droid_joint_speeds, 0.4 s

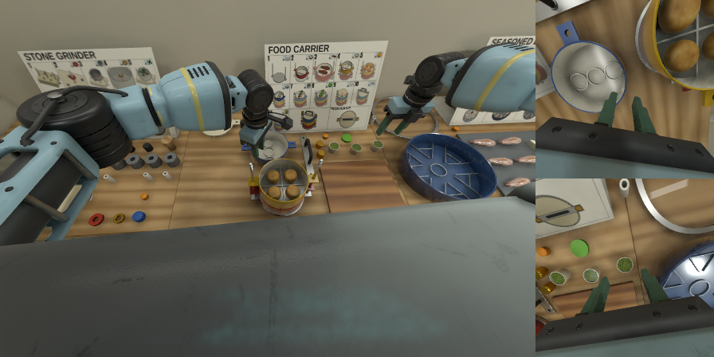R joints 114 54 -114 68 100 -71 14, 556 -474 99, 0 0 -100, -4 -100 0, 55. L joints 104 6 -97 72 86 -81 -55, 521 -14 96, 0 0 -100, -84 54 0, 27. Torso joints 458. Base. Head -6 60. Camera 148 -7 558, 49 -5 -87, -10 -99 0

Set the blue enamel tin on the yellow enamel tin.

[0.02, -0.02, -0.10, -0.02, 0.06, 0.06, -0.02, 0.50, 0.02, -0.03, -0.05, -0.03, 0.03, 0.04, 0.00, 0.75, 0.000, 0.000, 0.000, 0.000, 0.00, 0.00]
